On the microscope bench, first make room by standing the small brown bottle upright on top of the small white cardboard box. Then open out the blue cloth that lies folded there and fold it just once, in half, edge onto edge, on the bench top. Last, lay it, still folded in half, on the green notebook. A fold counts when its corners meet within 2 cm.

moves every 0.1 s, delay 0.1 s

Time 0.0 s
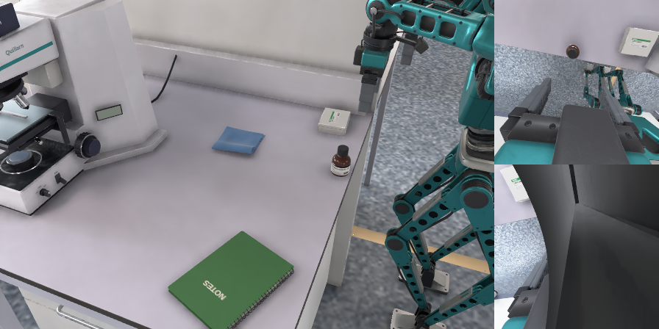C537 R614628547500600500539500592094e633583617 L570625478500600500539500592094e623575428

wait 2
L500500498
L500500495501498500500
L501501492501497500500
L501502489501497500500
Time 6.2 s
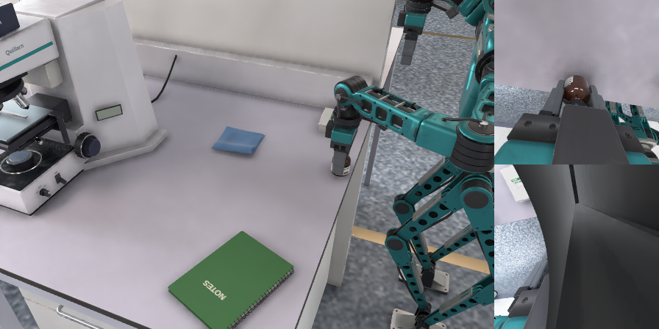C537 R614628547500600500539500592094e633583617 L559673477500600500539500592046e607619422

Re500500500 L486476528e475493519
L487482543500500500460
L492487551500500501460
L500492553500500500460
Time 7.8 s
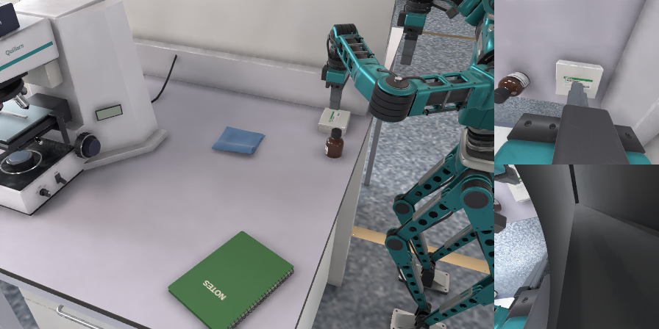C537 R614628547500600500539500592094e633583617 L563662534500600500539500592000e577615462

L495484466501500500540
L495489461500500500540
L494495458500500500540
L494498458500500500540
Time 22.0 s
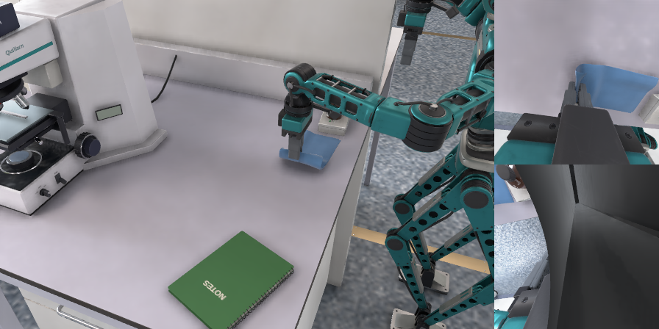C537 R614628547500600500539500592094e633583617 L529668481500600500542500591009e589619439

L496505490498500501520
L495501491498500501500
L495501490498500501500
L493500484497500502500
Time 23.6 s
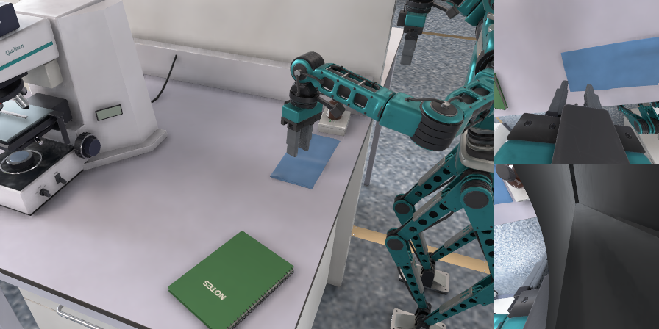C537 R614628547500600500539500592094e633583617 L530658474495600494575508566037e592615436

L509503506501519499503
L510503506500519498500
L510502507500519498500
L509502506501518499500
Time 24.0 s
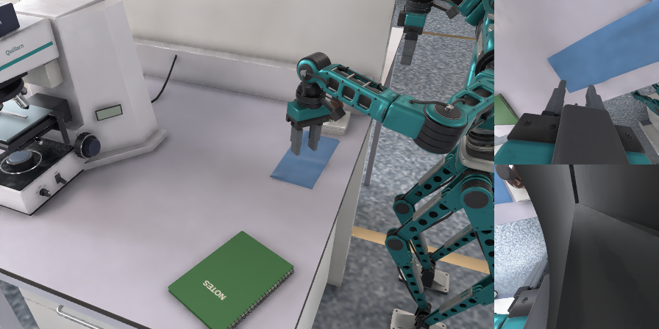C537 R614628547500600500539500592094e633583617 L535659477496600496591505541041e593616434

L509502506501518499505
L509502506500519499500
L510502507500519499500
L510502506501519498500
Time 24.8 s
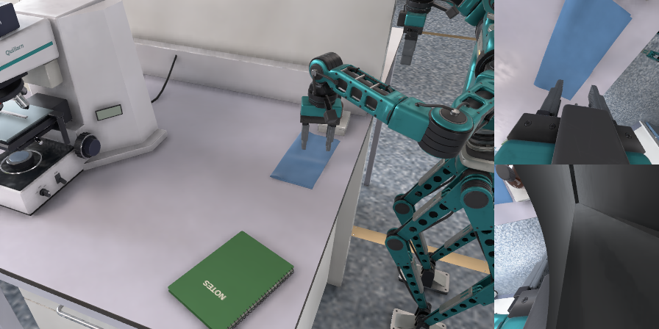C537 R614628547500600500539500592094e633583617 L543661482498600499599502485051e596617432

L510502506501518498503
Re500500499 L508502505500515499500e502497498
L506502504500511500500
L503500502500506500500
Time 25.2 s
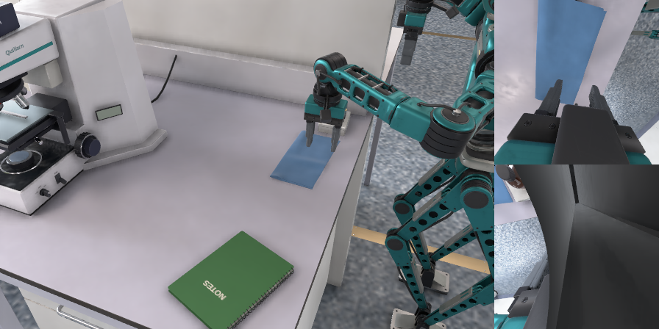C537 R614628547500600500539500592094e633583617 L547662485500600500592500461054e596617431

hold
hold
L499511503500503500500
L499521506500505500500
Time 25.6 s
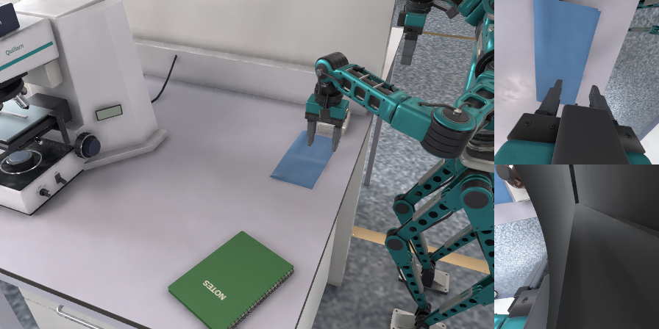C537 R614628547500600500539500592094e633583617 L547662485500600500591500457054e597617431

L499524507500505500500
L499520506501505500500
L500516503
L500513501
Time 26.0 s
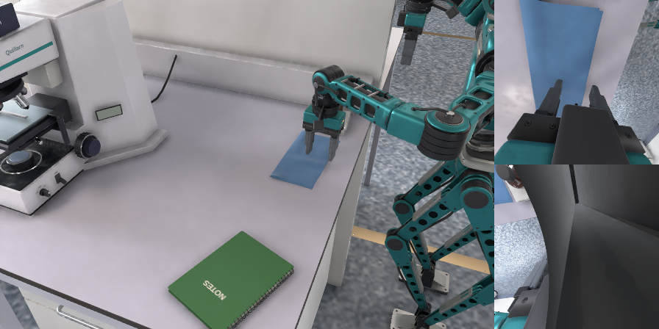C537 R614628547500600500539500592094e633583617 L547672488500600500587500450054e595619432

L500511500
L500510500500500500487
L497506501
L494501503500500500473
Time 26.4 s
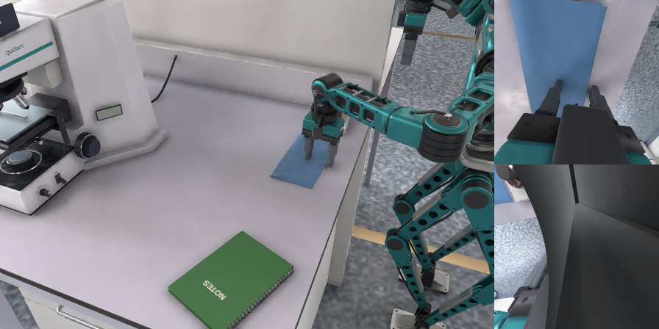C537 R614628547500600500539500592094e633583617 L547677488500600500587500450050e595620432

L493500504
L494500504500500500490
L494500504500500500490
L493500504500500500490
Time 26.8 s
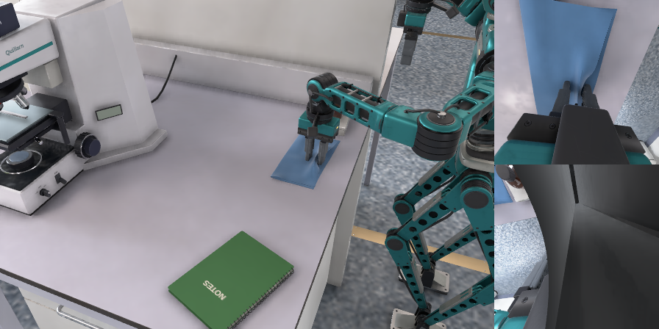C537 R614628547500600500539500592094e633583617 L544677490500600500587500451022e593621434

L493500504500500500491
L493500503500500500492
hold
L499500501500500500495
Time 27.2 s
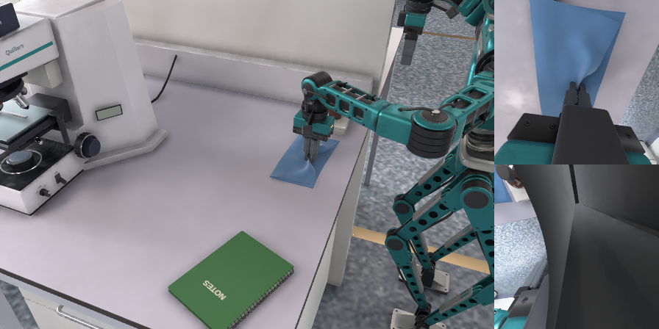C537 R614628547500600500539500592094e633583617 L541677491500600500587500450006e591621437

L500500500
hold
hold
L495486503
L489471506
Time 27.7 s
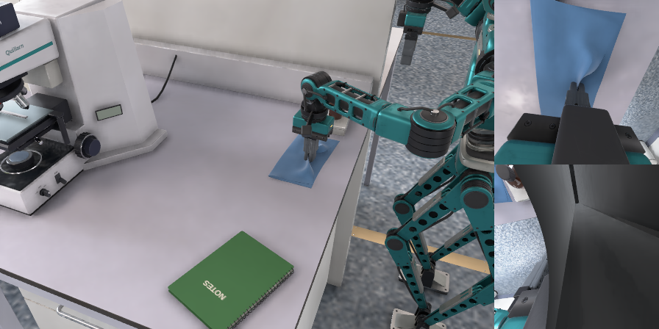C537 R614628547500600500539500592094e633583617 L541677491500600500587500450003e591621437

Re500500500 L481461511500500502500e488486515
L475459514502500504500
L471470516504500509500
L468485518507500513500
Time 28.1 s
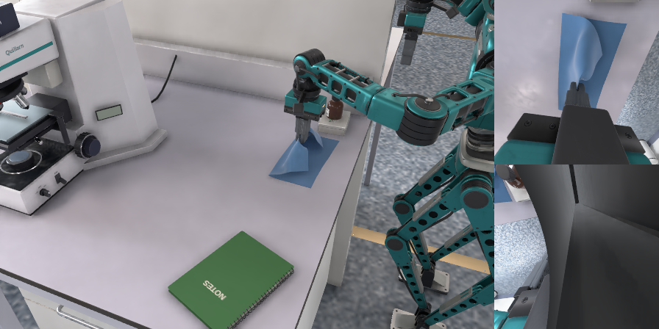C537 R614628547500600500539500592094e633583617 L533661496497600502587503450003e587616443

L468499518509500516500
L469509517509500517500
L469521516509500517500
L469530517509500516500
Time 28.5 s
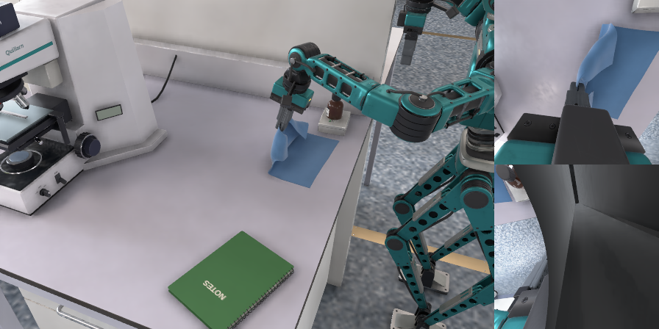C537 R614628547500600500539500592094e633583617 L520659503476596513584527452003e585617445

L474527514508500514500
L480519511506500511515e500509501
L486510508504500507500e500503501
L490505506503500505523
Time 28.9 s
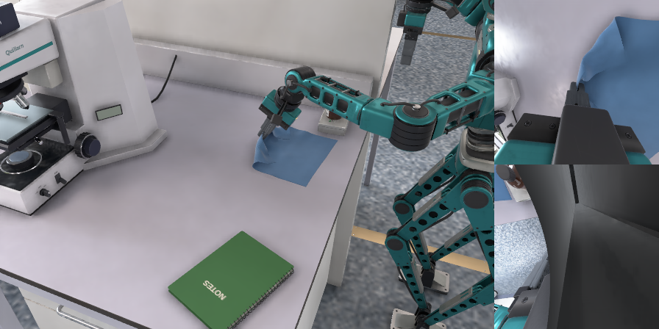C537 R614628547500600500539500592094e633582617 L508670510458588524576548457005e585623446

L491503505503500505500
L490502506503500505500
L484502509503500507500
L479500511504500508500
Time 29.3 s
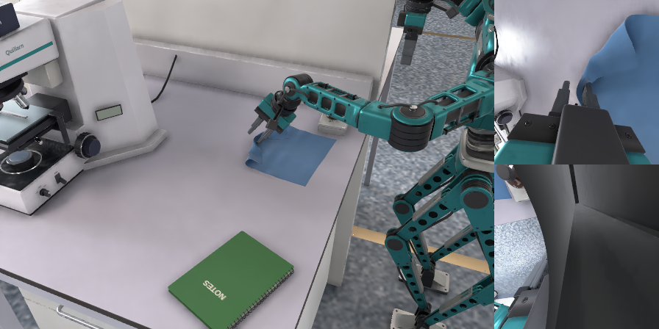C537 R614628547500600500539500592094e633583617 L504671513452583528572556459028e584624447

L483490509504500507500
L491477504
L505468497499500498500
L517467490496500493507
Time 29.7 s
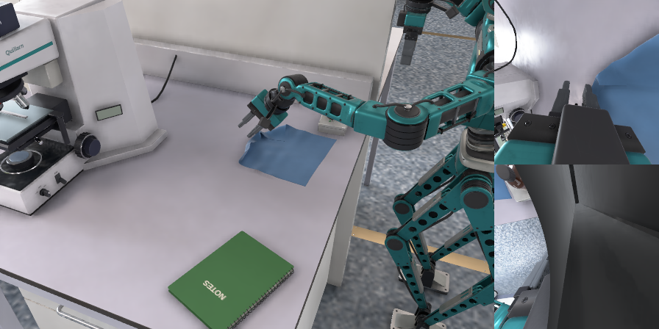C537 R614628547500600500539500592094e633583617 L497667516444577532567564462028e583625450

L522476485494500489500
L524487483492500485509
L525494483491500483500
Re500500501 L527496482491500483506e499488501
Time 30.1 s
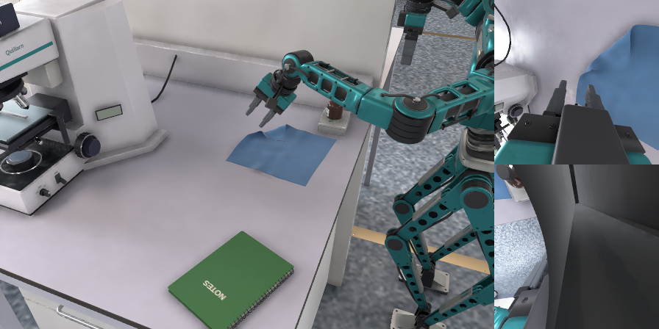C537 R614628547500600500539500592094e633583617 L506656510457587525575550457040e583619448

L528496481491500484500
L527495480491500484505
L527496481491500483500
L526496482491500484503
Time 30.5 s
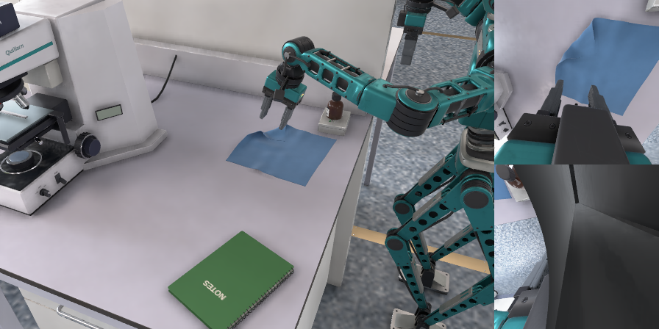C537 R614628547500600500539500592094e633583617 L517654502479597512584525452051e583615448

L522496485492500487500
L517497488494500490500
L509498493497500494500
hold
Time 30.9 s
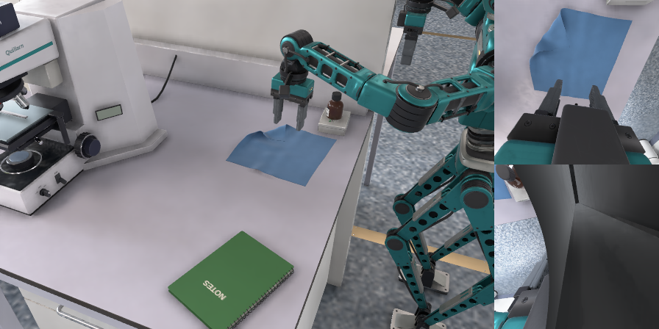C537 R614628547500600500539500592094e633583617 L527652495498600501587502451054e583613449

hold
hold
L501504504500505500493
L501508507500510500483
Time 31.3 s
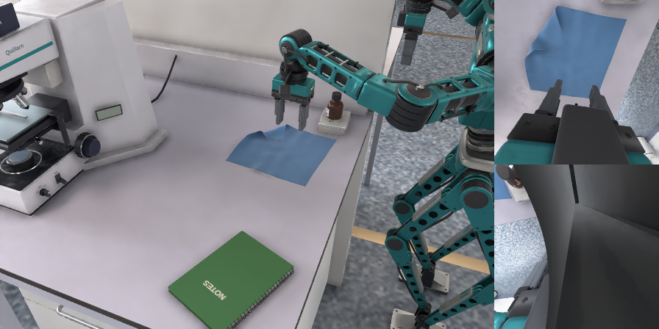C537 R614628547500600500539500592094e633583617 L527652495500600500586500450054e583613449

L500511509500514500500
L500512511500517500482
L501513512501518501500
L501513512501518501488e499502502
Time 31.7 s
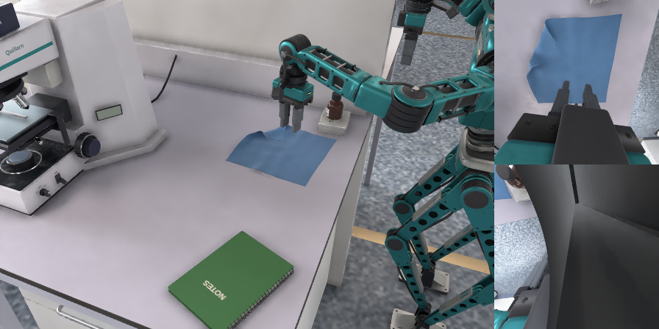C537 R614628547500600500539500592094e633583617 L527657499500600500573501431027e582614451

L501513511500518500500e498502504
L501513512500518500490e498504505
L501513512501518501500e498504504
L501512511501517501492
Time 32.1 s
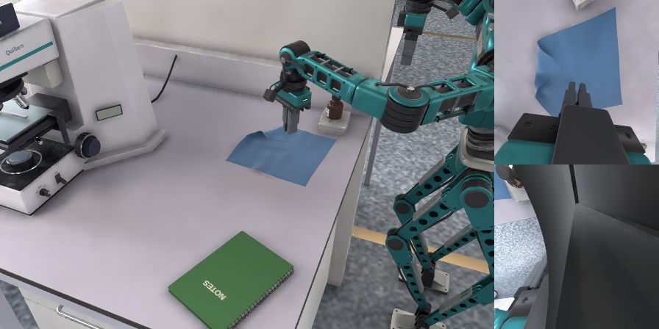C537 R614628547500600500539500592094e633582617 L528663504499600501551501414007e581616453

L500510509501515500500
L500510506500512500500
L499512504500506500500
L499514503
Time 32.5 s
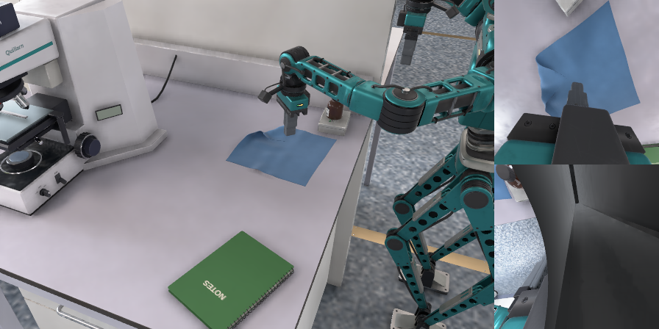C537 R614628547500600500539500592094e633583617 L528667508499600502532502405000e580618454

L498515501
L498515501
L498514501
L498513501500500500513
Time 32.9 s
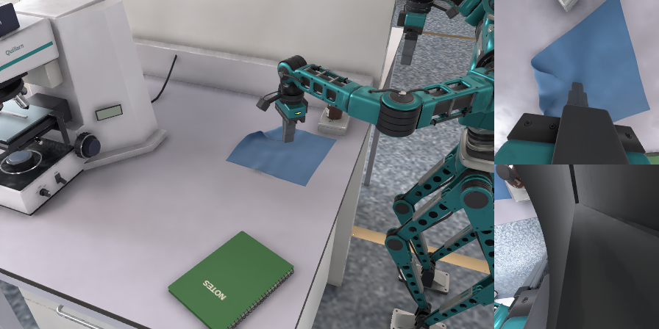C537 R614628547500600500539500592094e633583617 L527674509499600502532502405000e580620455

L498508503
L497503505500500500527
L497500507
L498500507500500500532
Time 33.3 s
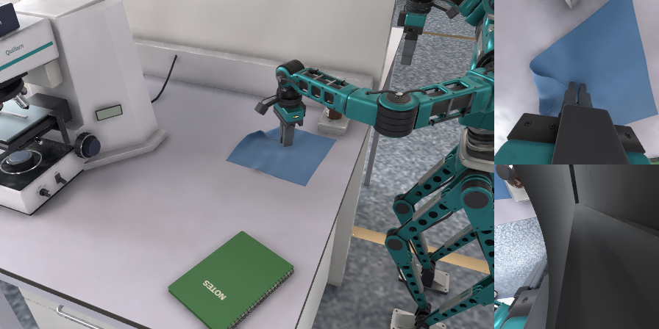C537 R614628547500600500539500592094e633583617 L526677510500600502532502405013e579622457

L498500507
L497500507500500500527
L497500507
L497500507500500501523
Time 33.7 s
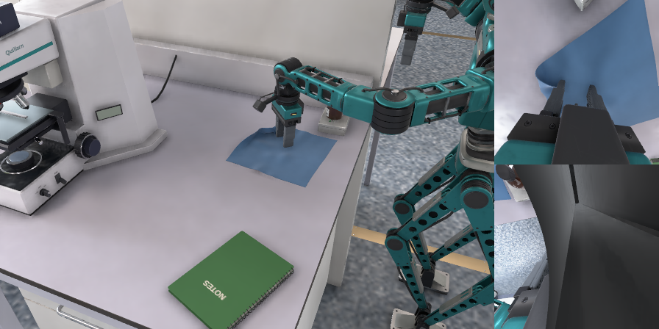C537 R614628547500600500539500592094e633583617 L525677514500600502532502405049e578622460

L498500507
L498500507500500500519
L497500507
L497500508500500500518
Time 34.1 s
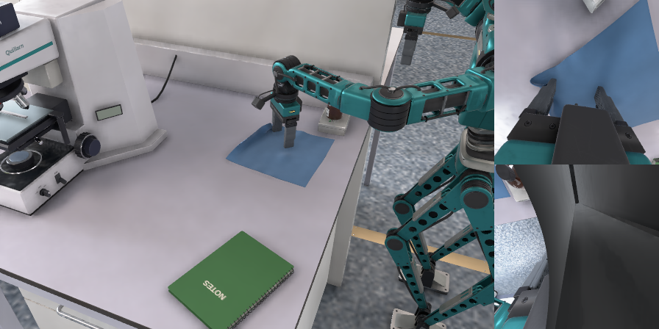C537 R614628547500600500539500592094e633583617 L524677517499600502532502405080e577622463

L498500508
L498500506
L498500504
L499498502
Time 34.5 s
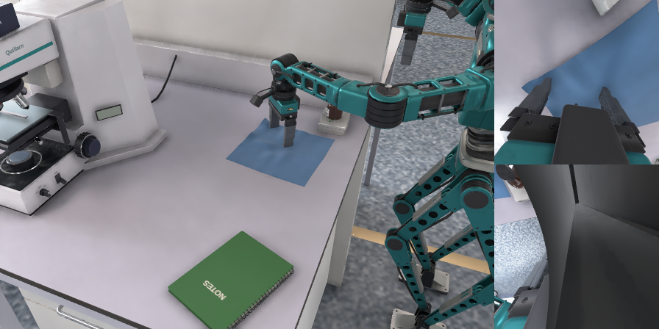C537 R614628547500600500539500592094e633583617 L523677520499600502532502405094e576622467

L499486501
L500473499501499500495
L505471491500494500500e502485489
L509476482500489500487
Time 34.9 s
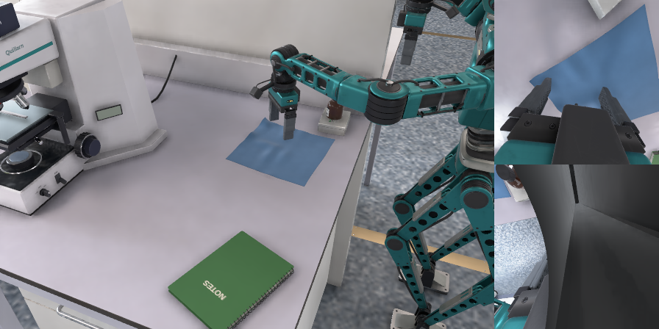C537 R614628547500600500539500592094e633583617 L523669519499600503534503406094e576620467

L512483475500485499500
L514489472499483499492
L515492471499482499500
L514492471500482499492
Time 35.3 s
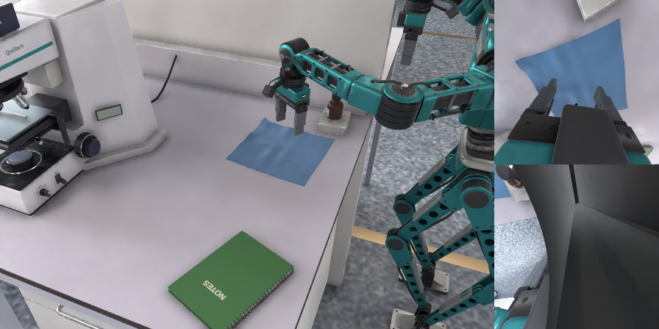C537 R614628547500600500539500592094e633582617 L529662508499600501555502416074e579616457

L514492471500482499500
L515492471499482499493
L515492471499482499500
L514492472499483499495
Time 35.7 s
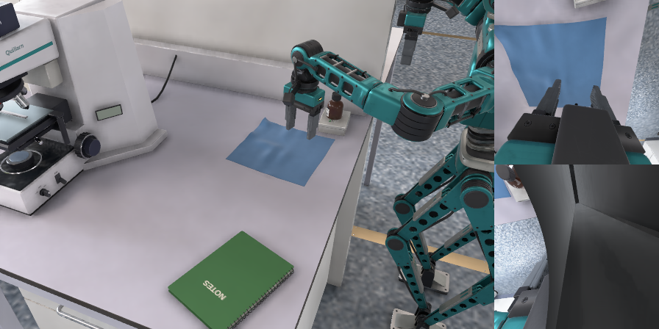C537 R614628547500600500539500592094e633582617 L535658495499600501576501435059e586616445

L511493477500486499500
L509495483500489500500
L505498491499494500500
L501499497
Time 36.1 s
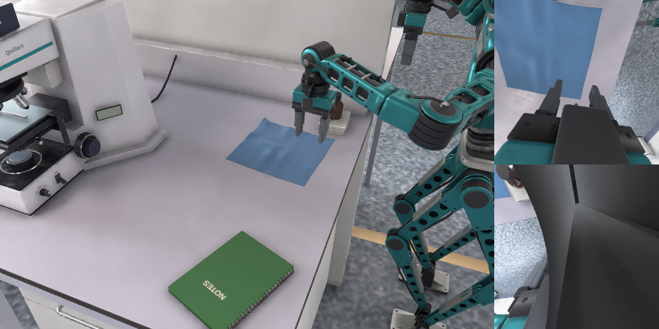C537 R614628547500600500539500592094e633582617 L540656486499600500587501451054e592615436

hold
hold
L503512503
L505523506
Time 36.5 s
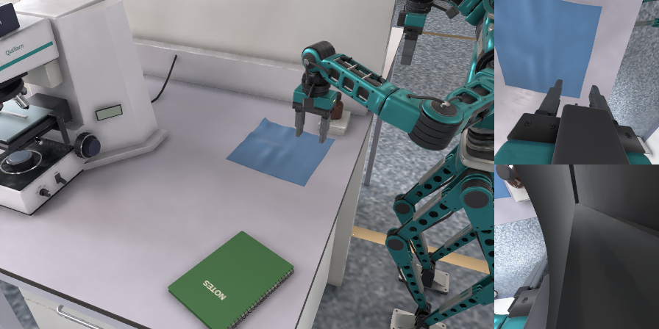C537 R614628547500600500539500592094e633582617 L540656486500600500587500451054e592615436

L505529507
L506530507e501505498
L506528507501501500500e501503498
L504524506
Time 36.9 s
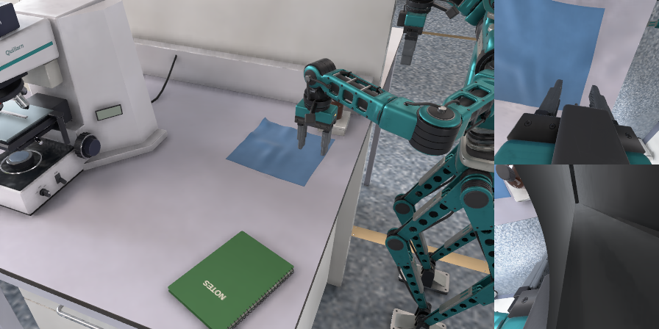C537 R614628547500600500539500592094e633582617 L542669489500600500587500451054e592618436

L503520503
L502516501
L505508498
L510502495
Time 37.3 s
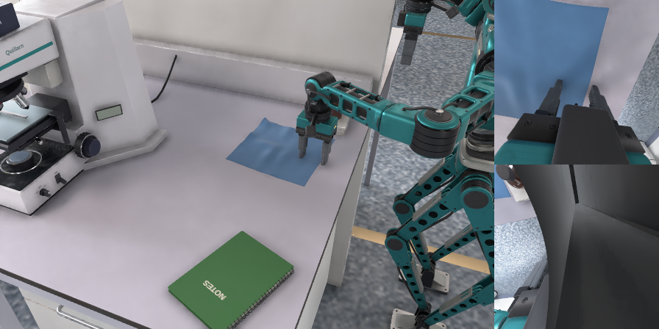C537 R614628547500600500539500592094e633583617 L544677490500600500587500451054e592620435

L512501493
L510501494500500500487
L503501498
L496500502499500499477
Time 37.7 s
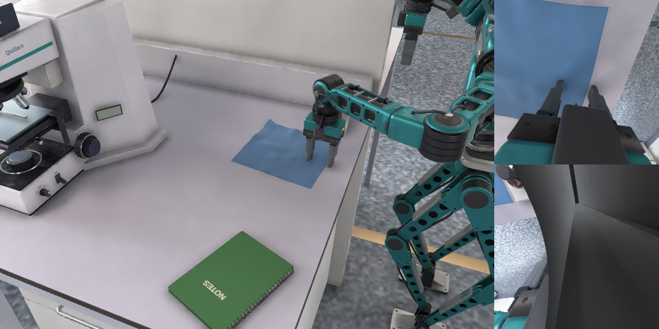C537 R614628547500600500539500592094e633583617 L548677488499600500587501451046e596620432

L493500504
L493501504500500500490
L494501504500500500490
L494501504500500500490
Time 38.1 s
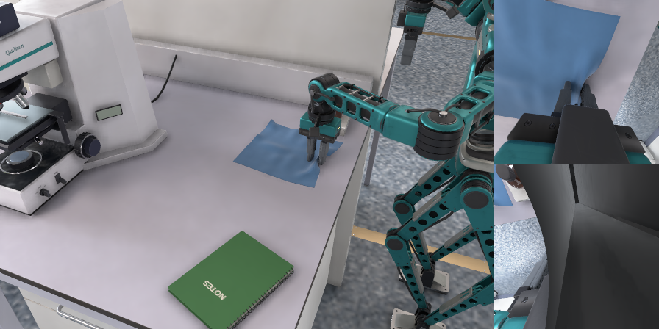C537 R614628547500600500539500592094e633583617 L545677489500600500587500451018e594620434

L493501504500500500491
L493501503500500500494
hold
L499501501
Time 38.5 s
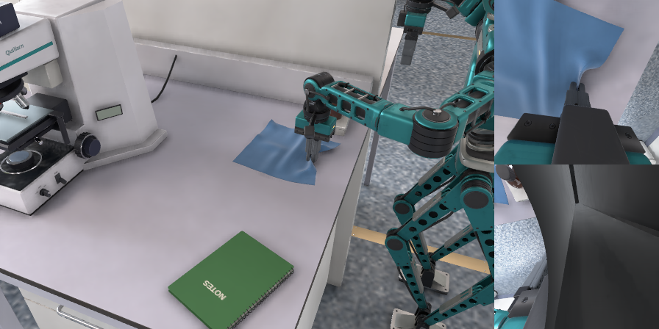C537 R614628547500600500539500592094e633583617 L542677491500600500587500451004e592620436

hold
hold
hold
L496490502499500497500
L493480504497500495500
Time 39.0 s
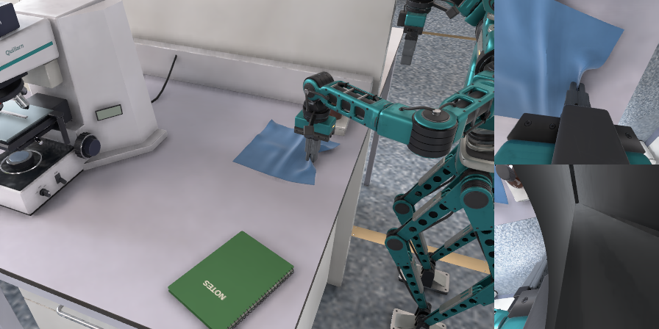C537 R614628547500600500539500592094e633583617 L542677491501600500587499451003e592620436

L491474505497500495495
L490474506497500495500
L488474507498500496500
L486476508
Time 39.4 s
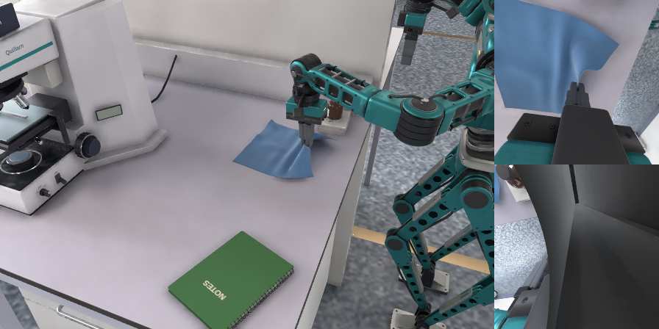C537 R614628547500600500539500592094e633583617 L538666494509600495587490451003e586618443

L484477508500500501500
L482479509502500504500e493489513
L480485511504500507500e496491508
L479493512505500510500
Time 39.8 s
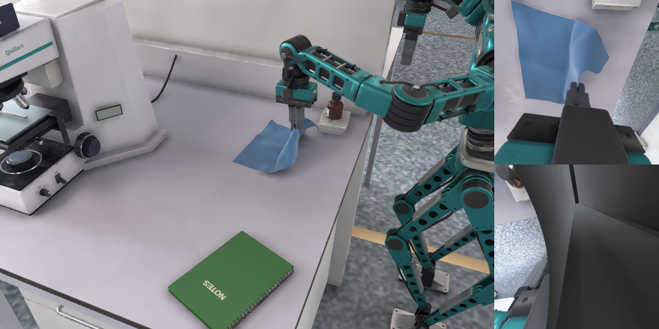C537 R614628547500600500539500592094e633583617 L531656498506600497587494451003e582614451

L479506511506500512500
L481516511507500513500
L484522508507500513500
L488525507507500512500
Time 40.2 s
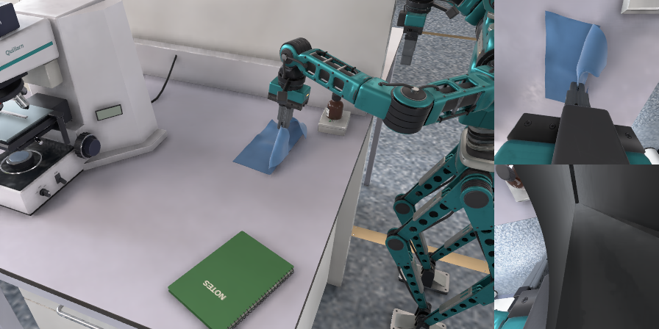C537 R614628547500600500539500592094e633582617 L522659503488599506586514451003e582615451

L491523505506500511500
L493519504505500509500
L496511502503501505500
hold
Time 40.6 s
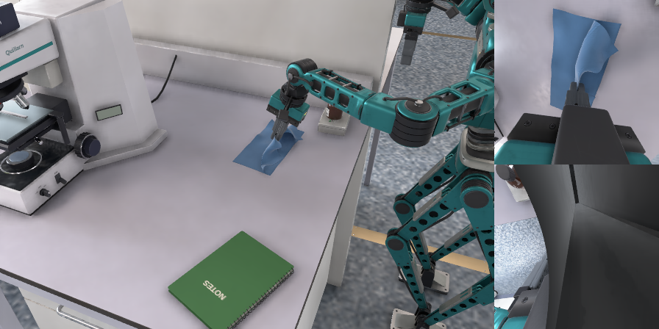C537 R614628547500600500539500592094e633582617 L518669505474595514583530453003e585620446

L500500500
hold
hold
L497501502502499502500
L494503503503499504500
